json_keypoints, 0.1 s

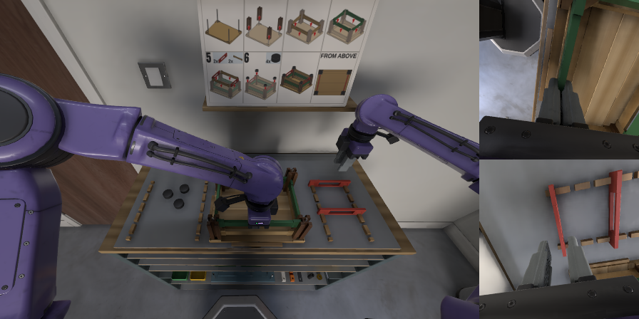R 530 -361 142, 0 0 -100, -100 2 0, 26. L 339 -48 111, 0 1 -100, 100 -2 0, 7. Base. Camera 130 -1 592, 69 -1 -72, -1 -100 0
{"right": {"points": [530.5, -361.3, 262.1, 553.3, -361.9, 142.1, 507.6, -360.9, 142.1]}, "left": {"points": [339.2, -48.8, 231.0, 352.5, -48.3, 111.0, 325.7, -47.8, 111.0]}, "base": [0.0, 0.0, 0.000]}

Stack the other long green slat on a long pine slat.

{"right": {"points": [530.9, -361.2, 262.2, 553.5, -361.8, 142.1, 507.8, -360.7, 142.2]}, "left": {"points": [339.3, -48.7, 210.0, 349.5, -48.4, 90.0, 329.2, -48.0, 90.0]}}
